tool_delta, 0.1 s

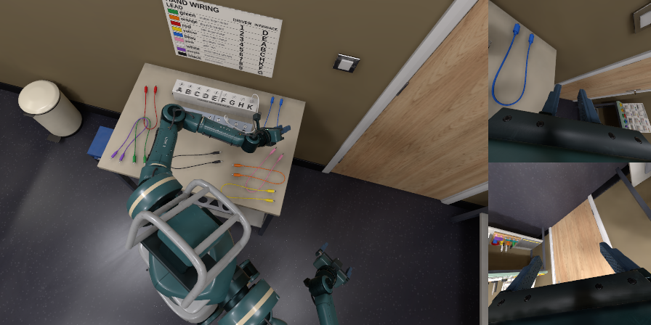R 388 1245 91, 52 71 48, -68 0 73, 110. L 204 1205 615, 71 45 55, 68 -64 -36, 32. Base. Camera 1344, 3 93 35, 100 -3 0

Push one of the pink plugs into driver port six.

R500500500 L477488492511495522500 B500500500
